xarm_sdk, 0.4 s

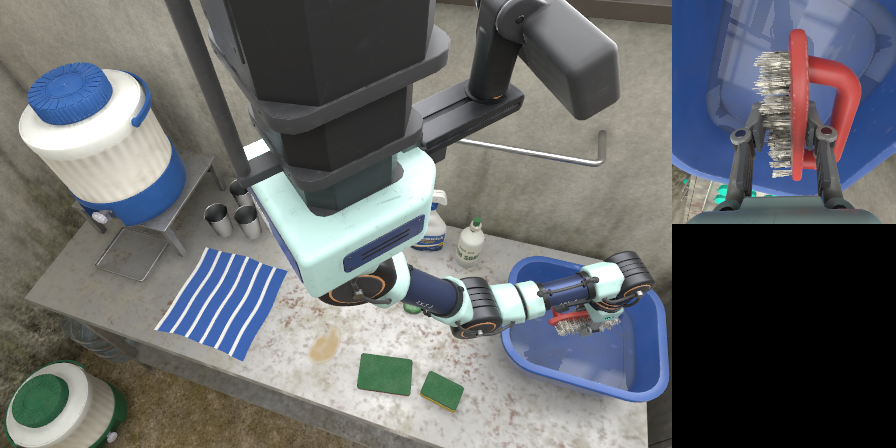R 492 -183 177, 0 0 -100, 37 93 0, 35. Base. Camera -135 -294 1206, 22 54 -81, 87 -49 -9
arm.set_servo_cartesian([492.2, -182.9, 177.5, -180.0, -0.1, 158.1])
arm.set_gripper_position(311)
base.move(0.0, 0.0, 0.0)

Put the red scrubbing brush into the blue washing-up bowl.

arm.set_servo_cartesian([493.6, -183.0, 106.5, -180.0, -0.1, 158.1])
arm.set_gripper_position(0)
base.move(-0.1, 0.1, 0.0)
